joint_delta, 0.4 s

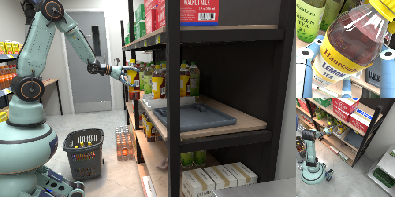R joints -30 8 133 37 -48 66, 509 185 1056, 95 6 -32, 7 -100 1, 92, tips 0 -52 154, 42 31 153, -48 32 152. Torso joints 221. Base. Camera 292 -1009 1204, 24 94 -24, 97 -26 -4

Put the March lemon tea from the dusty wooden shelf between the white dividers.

R514497485495518497485t500530497i495485501m509484500 B500500500
